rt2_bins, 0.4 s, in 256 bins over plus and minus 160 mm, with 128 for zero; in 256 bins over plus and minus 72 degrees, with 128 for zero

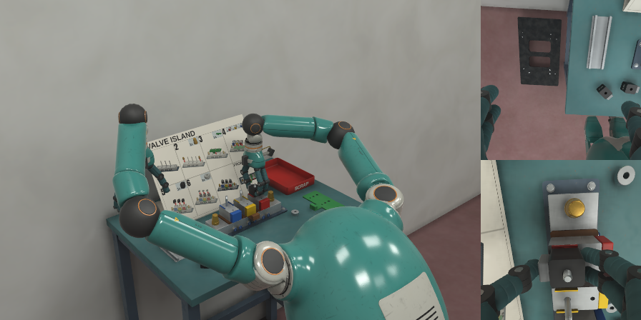R 536 -100 100, 0 1 -100, -100 0 0, 41, tips 0 -29 145, 12 29 147, -12 29 147. L 470 346 261, 0 0 -100, 0 -100 0, 126, tips 0 75 145, 12 -74 147, -12 -74 147. Base. Camera -750 920 1007, 72 -54 -44, -61 -79 -3

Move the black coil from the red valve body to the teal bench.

0 128 128 150 128 128 128 205 128 130 127 128 125 127 128 125 128 128 128 128 128 128 128 0 128 128 128 128 128 128 128 128 128 128 128 128
